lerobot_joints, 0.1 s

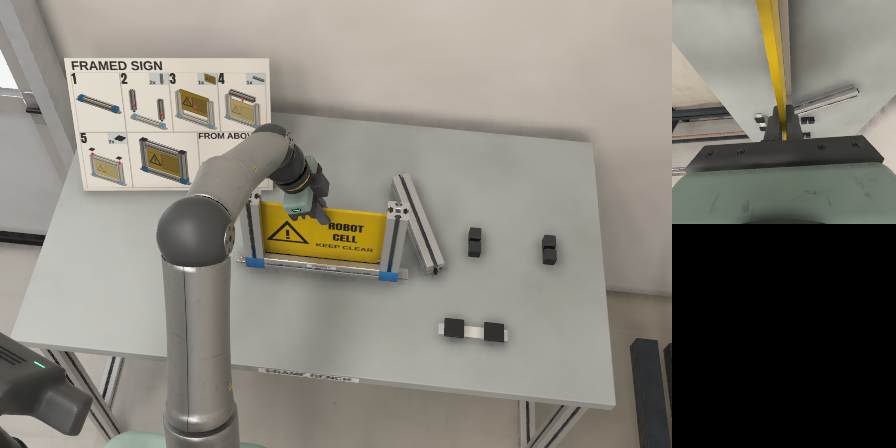R joints -7 29 -13 100 -24 52 -80, 560 -119 196, 0 -42 -91, 100 0 0, 6. Torso joints 476. Camera -267 -197 1475, 54 4 -84, 10 -99 2
{"j1.pos": -7.1, "j2.pos": 29.0, "j3.pos": -13.1, "j4.pos": 99.9, "j5.pos": -23.5, "j6.pos": 52.1, "j7.pos": -79.5, "grip.pos": 5, "t1.pos": 476.1}

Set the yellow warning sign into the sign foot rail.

{"j1.pos": -7.2, "j2.pos": 29.2, "j3.pos": -13.1, "j4.pos": 100.2, "j5.pos": -23.6, "j6.pos": 51.7, "j7.pos": -79.3, "grip.pos": 0, "t1.pos": 476.2}
